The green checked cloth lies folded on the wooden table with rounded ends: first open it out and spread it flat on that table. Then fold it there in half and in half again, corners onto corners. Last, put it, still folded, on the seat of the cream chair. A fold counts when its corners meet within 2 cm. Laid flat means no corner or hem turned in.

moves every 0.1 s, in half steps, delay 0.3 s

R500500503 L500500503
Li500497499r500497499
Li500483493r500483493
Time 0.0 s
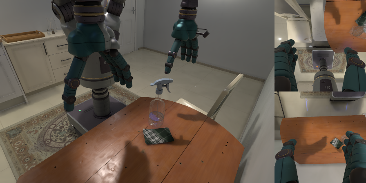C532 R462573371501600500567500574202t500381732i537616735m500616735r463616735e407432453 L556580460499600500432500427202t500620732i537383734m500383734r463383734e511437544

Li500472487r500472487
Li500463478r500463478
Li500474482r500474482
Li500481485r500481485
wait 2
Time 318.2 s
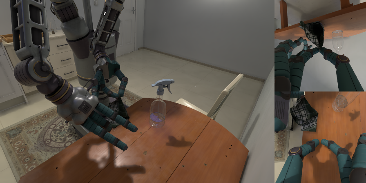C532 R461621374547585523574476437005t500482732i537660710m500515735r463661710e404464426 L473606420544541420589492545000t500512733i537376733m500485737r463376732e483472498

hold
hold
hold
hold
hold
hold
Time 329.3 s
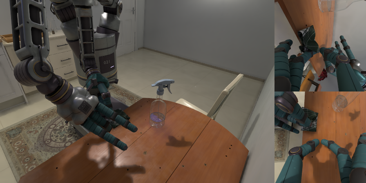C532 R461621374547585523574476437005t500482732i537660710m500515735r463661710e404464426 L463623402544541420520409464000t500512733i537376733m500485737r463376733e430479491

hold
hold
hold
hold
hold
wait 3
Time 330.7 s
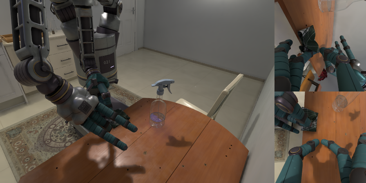C532 R461621374547585523574476437005t500482732i537660710m500515735r463661710e404464426 L463623402544541420520409464000t500512733i537376733m500485737r463376733e430479491

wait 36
R482498498506504500500t500499500m500502500 L503490509491494514500
R459494492514508500500t500493500m500507500 L504478518483486531500
R438492485523512500500t500488500m500512500 L510468527475478544500m500516494
R432492485527514499500t500483500m500516500 L507464530471474551500t500490496i500500499m500518493
R427494485528516500500t500485500m500514500 L509462530471472553500t500489495m500519492
R429494488528516500500e462554470 L509464530471472553500t500488495m500521491
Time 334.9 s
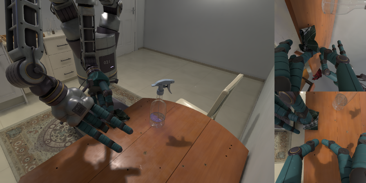C532 R453620372548583529571483431022t500474732i537660710m500524735r463661710e402467424 L464618405544541420543412479000t500512733i537376733m500485737r463376733e437476491

R434496498524518496500 L509464530471474551500t500487494m500523490
R439500509521520490500 L509466530473476546500t500485494m500525489
R444504526519524482500 L511468528475478541500
R451508539517526478500 L511470528478480538500
R456510546514528475500 L510472527480482534500
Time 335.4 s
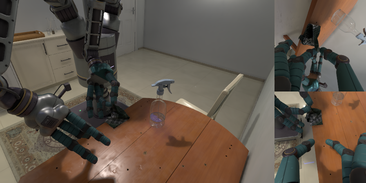C532 R438618370554575538560497420045t500462732i537660710m500535735r463661710e392476418 L465610412544541420576436509000t500512733i537376732m500485737r463376733e457469494

R460508550515528472500 L508470526481484532500e542482518
R464508552516528471500 L508472526484484529500
R468510556515526472500 L505472523485486528500
R479508559513524473500 L505472520487488524500
R489506563510522476500e435526499 L504474518491490520500
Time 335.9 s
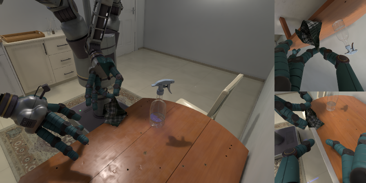C532 R428620380576557531539497408046t500461732i537660710m500535735r463661710e374480417 L468603418544541420589465530000t500511733i537376732m500485737r463376733e469465498

R499506565509520477500 L503472517494490517500
R502506568506520477500 L498472516496492515500
R508506571506520477500 L497472514497492514500
R508504571506518477500 L497474514498494513500
R508504562507516479500 L498474513500494511500
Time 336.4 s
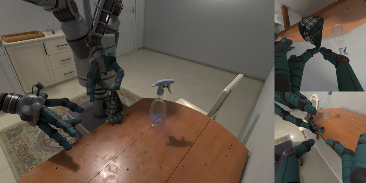C532 R426621396592535516518498402046t500461732i537660710m500535735r463661710e358485417 L468595422543544421590485541000t500511733i537376732m500485737r463376733e477459503

R506504552506512483500 L497480511498496510500t500489495i500501501m500519492r500501500
R504504533503506489500 L500488506t500491496m500518493
Lt500492497m500516494
L501500501500500500500m500515494
Lr500499500
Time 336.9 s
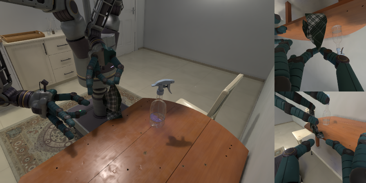C532 R428621408598521505506499400046t500461732i537660710m500535735r463661710e349493417 L467590425543547422589492544000t500512733i537376732m500485737r463377733e481453508

L500500503i500499500
hold
R500500503
R501500504
hold
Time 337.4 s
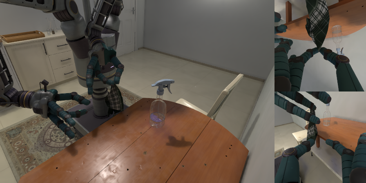C532 R428621407598521506506500400046t500461732i537660710m500535735r463661710e349494417 L468590424542547423589492544000t500512733i537376732m500485737r463376733e481453508

hold
hold
hold
hold
hold
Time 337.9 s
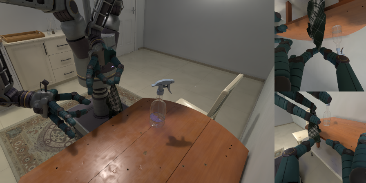C532 R428621408598521506507500400046t500461732i537660710m500535735r463661710e349494417 L468590424543547423589492544000t500512733i537376733m500485737r463376733e481453508

hold
hold
hold
hold
hold
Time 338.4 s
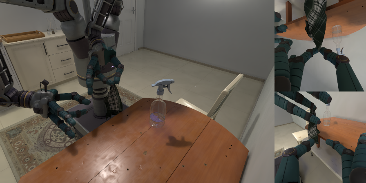C532 R428621408598521506507500400046t500461732i537660710m500535735r463661710e349494417 L468590424543547423589492544000t500512733i537376733m500485737r463376733e481453508

hold
hold
hold
hold
hold
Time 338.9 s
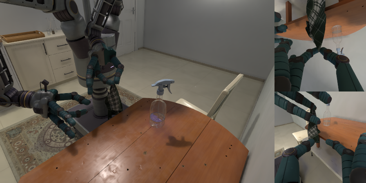C532 R428621408598521506507500400046t500461732i537660710m500535735r463661710e349494417 L468590424543547423589492544000t500512733i537376733m500485737r463376733e481453508

hold
hold
hold
hold
hold
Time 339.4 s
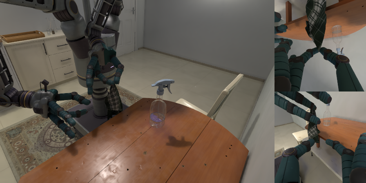C532 R428621408598521506507500400046t500461732i537660710m500535735r463661710e349494417 L468590424543547423589492544000t500512733i537376733m500485737r463376733e481453508

hold
hold
hold
hold
hold
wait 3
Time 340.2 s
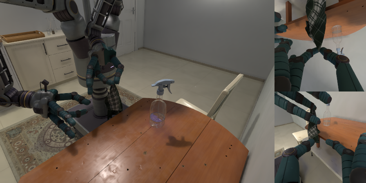C532 R428621408598521506507500400046t500461732i537660710m500535735r463661710e349494417 L468590424543547423589492544000t500512733i537376733m500485737r463376733e481453508

hold
hold
hold
hold
hold
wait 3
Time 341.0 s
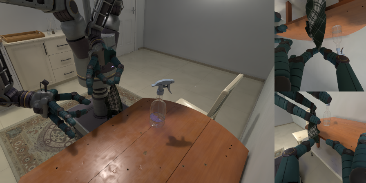C532 R428621408598521506507500400046t500461732i537660710m500535735r463661710e349494417 L468590424543547423589492544000t500512733i537376733m500485737r463376733e481453508

hold
hold
hold
hold
hold
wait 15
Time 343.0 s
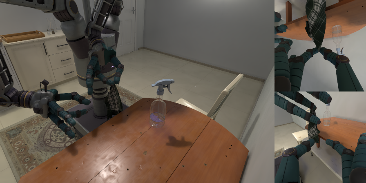C532 R428621408598521506507500400046t500461732i537660710m500535735r463661710e349494417 L468590424543547423589492544000t500512733i537376733m500485737r463376733e481453508

hold
hold
hold
hold
hold
hold
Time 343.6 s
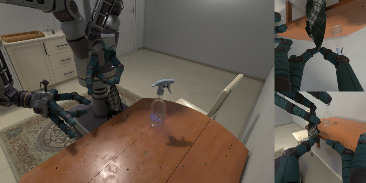C532 R428621408598521506507500400046t500461732i537660710m500535735r463661710e349494417 L468590424543547423589492544000t500512733i537376733m500485737r463376733e481453508

hold
R497494500501498496500 L500484503
R496488496502496493500 L499466501
R496480493502494490500 L500448500
R497476491500494489500t500503500i500504496m500497500r500503497 L500444500
R497476491500494489500t500505500m500495500 L503442497
R497478489500496489500t500505500m500495500 L502444493t500490496m500518493
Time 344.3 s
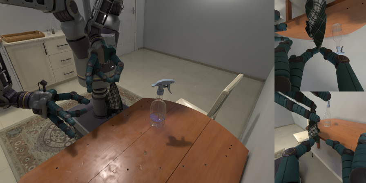C532 R427618406598516510510500400046t500461732i537660710m500535735r463661710e349495417 L468583424542547422589492544000t500512733i537376733m500485737r463376733e482449512

R500480489502496490500t500505500m500495500 L503448489t500489495m500520492
R500480489502494490500t500502499m500497499 L506450486t500488495m500521491
R503480489500494492500t500506498i500502498m500492497r500502498 L507452485t500487494m500523490
R504480487502494493500t500501500i500505495m500498500r500505496 L507454485t500485493m500525489
R504482490502494493500t500505499i500503497m500493499r500502498 L506460486
